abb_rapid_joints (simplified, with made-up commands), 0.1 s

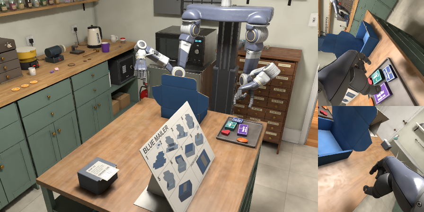R joints 20 28 37 101 34 -116 -68, 421 -376 1049, 15 9 -99, 84 51 17, 22, tips 15 21 125, 15 73 125, 6 43 74, -10 40 66, -21 39 60. L joints 61 -1 -26 118 49 -110 -109, 359 227 993, 45 0 -90, -5 100 -3, 46, tips 15 -5 125, 15 -88 125, 6 -44 74, -10 -40 66, -21 -39 60. Torso joints 707. Base. Camera 1801 470 1685, -79 -42 -45, -47 88 -2
T_ROB_R: MoveAbsJ [19.9,28.2,37.2,101.4,33.7,-115.6,-68.1], v10, fine, tool0;
T_ROB_R: g_MoveTo 21.9;
T_ROB_R: Set_thumb [15.0,21.0,124.7];
T_ROB_R: Set_index [15.1,72.5,125.4];
T_ROB_R: Set_middle [6.4,43.3,73.9];
T_ROB_R: Set_ring [-10.1,39.8,66.3];
T_ROB_R: Set_little [-21.2,39.4,59.5];
T_ROB_L: MoveAbsJ [61.0,-0.8,-26.2,117.9,49.5,-110.0,-109.4], v10, fine, tool0;
T_ROB_L: g_MoveTo 45.7;
T_ROB_L: Set_thumb [15.1,-5.2,124.5];
T_ROB_L: Set_index [15.3,-88.0,125.2];
T_ROB_L: Set_middle [5.9,-43.7,74.3];
T_ROB_L: Set_ring [-9.7,-40.2,65.8];
T_ROB_L: Set_little [-21.4,-38.6,59.8];
Set_torso [706.8];
Set_base [0.0,0.0,0.0];

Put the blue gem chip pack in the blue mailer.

T_ROB_R: Set_thumb [14.9,21.1,124.7];
T_ROB_R: Set_index [14.8,72.9,125.1];
T_ROB_R: Set_middle [6.3,43.3,73.8];
T_ROB_R: Set_ring [-10.1,39.8,66.2];
T_ROB_R: Set_little [-21.7,39.5,59.2];
T_ROB_L: MoveAbsJ [60.3,0.1,-26.5,116.0,49.6,-111.8,-115.4], v80, fine, tool0;
T_ROB_L: g_MoveTo 45.2;
T_ROB_L: Set_thumb [15.1,-5.0,124.5];
T_ROB_L: Set_index [15.3,-88.2,125.2];
T_ROB_L: Set_middle [5.6,-43.6,74.4];
T_ROB_L: Set_ring [-9.8,-40.2,65.6];
T_ROB_L: Set_little [-21.2,-38.6,59.9];
